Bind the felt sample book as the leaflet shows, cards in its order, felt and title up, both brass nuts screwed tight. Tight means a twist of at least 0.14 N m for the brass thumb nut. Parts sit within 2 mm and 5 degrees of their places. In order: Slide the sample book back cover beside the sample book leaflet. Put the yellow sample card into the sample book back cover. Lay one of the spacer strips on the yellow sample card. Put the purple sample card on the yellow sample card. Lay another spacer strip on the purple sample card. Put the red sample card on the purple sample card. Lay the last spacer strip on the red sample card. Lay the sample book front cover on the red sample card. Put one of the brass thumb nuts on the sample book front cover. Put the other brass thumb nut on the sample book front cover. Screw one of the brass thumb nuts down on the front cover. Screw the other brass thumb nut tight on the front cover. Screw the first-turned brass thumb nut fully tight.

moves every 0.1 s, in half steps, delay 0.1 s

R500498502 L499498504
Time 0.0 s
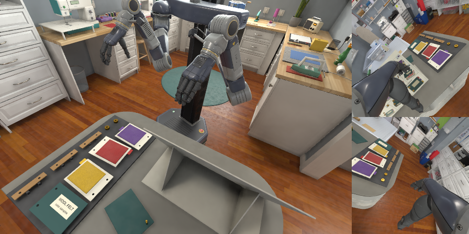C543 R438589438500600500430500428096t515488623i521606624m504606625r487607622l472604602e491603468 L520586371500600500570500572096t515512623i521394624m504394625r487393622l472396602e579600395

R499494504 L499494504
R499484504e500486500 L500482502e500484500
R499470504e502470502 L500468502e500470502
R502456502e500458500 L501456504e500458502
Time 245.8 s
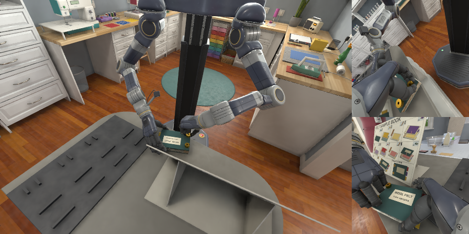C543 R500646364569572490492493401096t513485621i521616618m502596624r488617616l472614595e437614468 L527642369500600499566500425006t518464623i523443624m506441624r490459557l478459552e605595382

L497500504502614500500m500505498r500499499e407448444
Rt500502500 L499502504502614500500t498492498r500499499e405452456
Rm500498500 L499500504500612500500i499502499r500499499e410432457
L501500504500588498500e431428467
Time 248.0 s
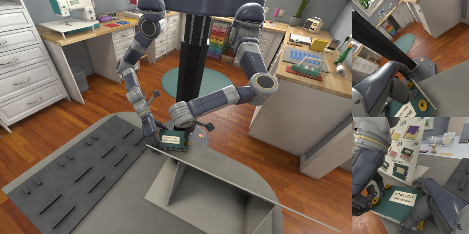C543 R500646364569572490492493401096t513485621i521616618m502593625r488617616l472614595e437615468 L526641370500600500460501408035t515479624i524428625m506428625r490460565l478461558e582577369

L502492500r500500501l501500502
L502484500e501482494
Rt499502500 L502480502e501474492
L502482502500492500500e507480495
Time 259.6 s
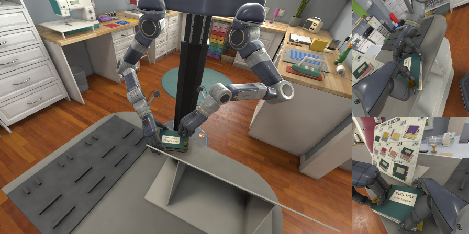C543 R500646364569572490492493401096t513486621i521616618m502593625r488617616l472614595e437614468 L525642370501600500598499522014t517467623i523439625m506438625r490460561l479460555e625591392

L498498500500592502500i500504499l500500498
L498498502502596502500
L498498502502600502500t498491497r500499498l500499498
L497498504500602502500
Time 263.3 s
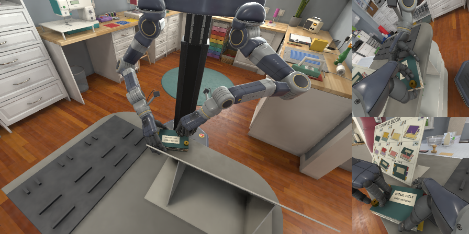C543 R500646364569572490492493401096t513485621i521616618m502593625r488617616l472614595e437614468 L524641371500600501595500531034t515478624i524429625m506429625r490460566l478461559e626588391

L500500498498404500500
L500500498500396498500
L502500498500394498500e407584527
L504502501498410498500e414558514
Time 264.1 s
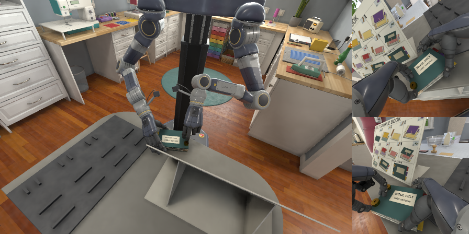C543 R500646364569572490492493401096t513485621i521616618m502593625r488617616l472614595e437614468 L525641370499600500522500598034t515478624i524429625m506429625r490460566l478461559e607612401

Le495506505
L500500502e490518522
Le484528540
Le481532547
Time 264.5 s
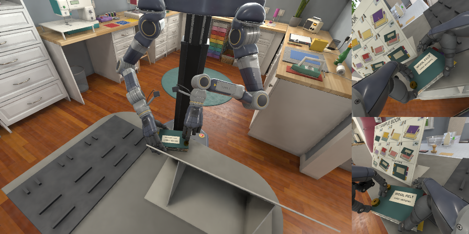C543 R500646364569572490492493401096t513485621i521616618m502593625r488617616l472614595e437614468 L525641370500600500522500598034t515478624i524429625m506429625r490460566l478461559e605615405

Le485526538
hold
hold
Lt500499500m500501500
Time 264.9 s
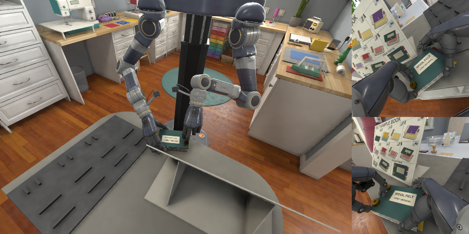C543 R500646364569572490492493401096t513485621i521616618m502593625r488617616l472614595e437615468 L525641370500600500522500598034t515478624i524429625m506429625r490460566l478461559e603619410

L500500502t500490500i500508500m500509500
L499502504t500488500i500511500m500512500
Lt500489500i500511500m500511500
L500500502500506500500t501498499i499497500m500498500
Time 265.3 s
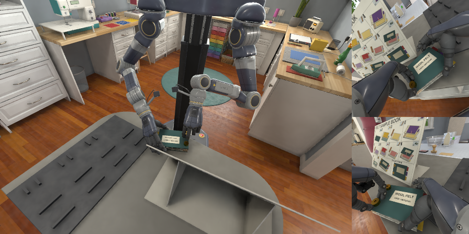C543 R500646364569572490492493401096t513485621i521616618m502593625r488617616l472614595e437615468 L524641370500600500522500598017t514471625i524439625m507439626r490460566l478461559e603619410

L498500500500542500500t502495497i499496499m500497498r500499498l501500498
L498500502500580500500t502490496i499499499m499499498r500500497e574460484
L502500502500598500500t502490497l501500497e588438466
L502500502500602502500t501489497i500505499m500504499r500500497e581424450
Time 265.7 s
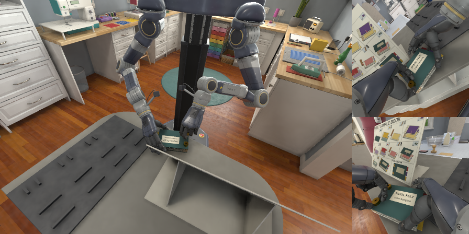C543 R500646364569572490492493401096t513486621i521616618m502593625r488617616l472614595e437614468 L524642371501600500565499576016t516468623i523437624m506436624r490460563l479460557e615611407

L502500502502602502500m500505499r500500497l500500498e562414439
L502500500502600500500t498491498l500500498e539412434
L500498500500596502500i500501500m500505499r500500497l500500498
L498498500500594502500t497492498l500499498
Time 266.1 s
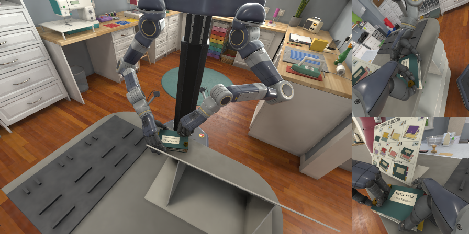C543 R500646364569572490492493401096t513486621i521616618m502593625r488617616l472614595e437614468 L524642371501600500599499512013t517467623i523439624m506437624r490460560l479460554e624594393

L498498500502596502500t497491497r500499497l500499498
L498498502502600502500l500499498
L498498502502602502500t496491497r500499498l500499498
L497498504502604502500r500499498
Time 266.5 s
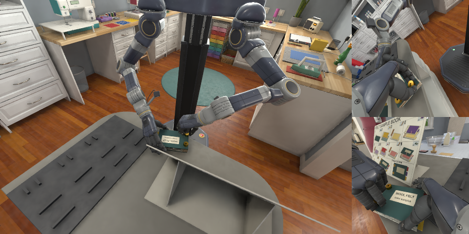C543 R500646364569572490492493401096t513486621i521616618m502593625r488617616l472614595e437614468 L525642370501600500582499443013t517467624i523439624m506438624r490459557l478459552e614588382

L497498504500604500500l500499499e412470447
L499498506500602500500m500505498r500499499e407464452
L499498506502602500500e403466461
L499500504502602500500e402468469
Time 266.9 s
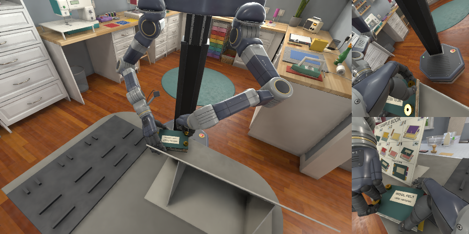C543 R500646364569572490492493401096t513485621i521616618m502593625r488617616l472614595e437614468 L525642371500600500529500404013t517467623i523439624m506437625r490458556l478458551e601583374

L499498504500604500500e404470478
L499498506500604500500e413472486
L499498506500602498500e420466491
L499498504500596498500t496492498i500501500r500499500e430454493
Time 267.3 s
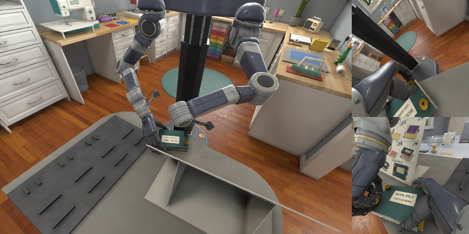C543 R500646364569572490493494400096t513485621i521616618m502593625r488617616l472614595e437615468 L525642371500600500447500415013t517467623i523439624m506437625r490458556l478458551e578574369

L499498504500562500500e456464496
L502498502
Lt496492498i500502500m500506498
Lt496493498i500501500
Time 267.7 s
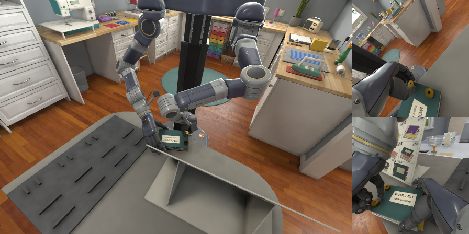C543 R500646364569572490493493400096t513485621i521616618m502593625r488617616l472614595e437614468 L524642371500600500427500432013t516467624i523440624m506437625r490457556l478458551e573570368

Lt497496499m500504499
Lt500498500m500501500
L502496502500494500500t501500500i500499500m500499500
L501498504500458500500t501502500i500497500m500498500
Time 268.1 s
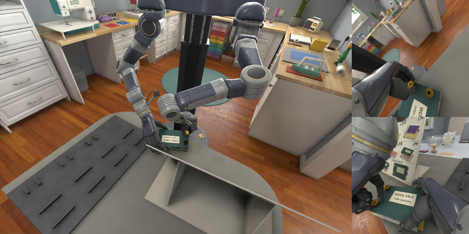C543 R500646364569572490493493400096t513485621i521616618m502593625r488617616l472614595e437614468 L525641371500600500427500432014t515468624i523440624m506437625r490457556l478458551e573570368

L502500502500418500500t500503499i500496500m500497499e549520501
L502500502500398500500t500504499i500495500m500496499e569522503
L502498500500396500500t500508500i500493501m500494500r500501502l500502504e580526507
L500498500500396500500i500494501r500502506l500501503e589528515
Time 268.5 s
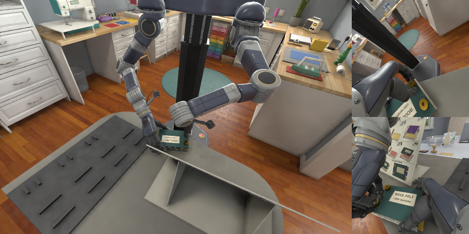C543 R500646364569572490493493400096t513485621i521616618m502593625r488617616l472614595e437614468 L524641371500600500488500401025t516473624i523434625m506432624r490457557l478459552e587575369

L500498500500396500500i500495501m500497501r500501504l501502506e596528522
L500500502500396502500r500501503l500500503e598526531
L502500500500396502500r500500502l500500503e598524539
L502498500500396500500l500500502e593520546
